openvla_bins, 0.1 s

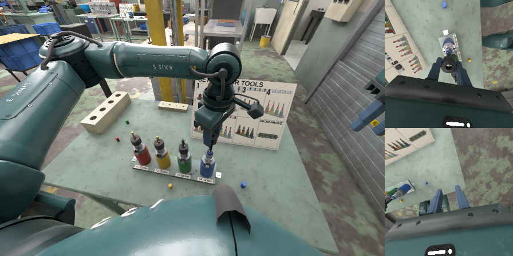R 391 -2 298, 0 70 72, 95 23 -23, 31. L 57 28 401, 0 70 72, -66 54 -52, 34. Base. Head 12 46. Camera 1316, 0 -70 -72

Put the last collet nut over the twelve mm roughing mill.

128 128 128 128 128 128 71 128 129 129 128 128 128 56 128 128 128 128 128
